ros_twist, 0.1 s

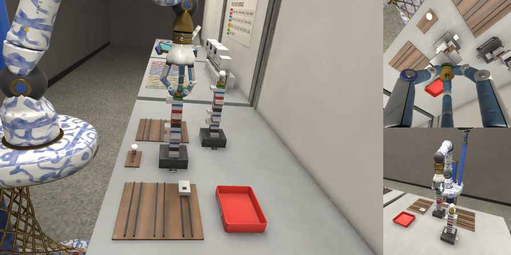R 487 66 265, 1 -1 -100, 94 34 1, 22, tips 0 -20 145, 16 10 145, -16 9 145. Base. Camera 441 -706 513, 12 89 -43, 99 -8 10

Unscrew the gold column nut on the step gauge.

twist: {linear: {x: 0.002, y: 0.003, z: 0.001}, angular: {x: -0.05, y: 0.01, z: 2.18}}
gripper: {position: 0.007}
thumb: {thumb_x: 0.000, thumb_y: 0.000, thumb_z: 0.000}
index: {index_x: 0.000, index_y: 0.000, index_z: 0.000}
middle: {middle_x: 0.000, middle_y: 0.000, middle_z: 0.000}
cmd_vel: {linear: {x: 0.000, y: 0.000}, angular: {z: 0.00}}
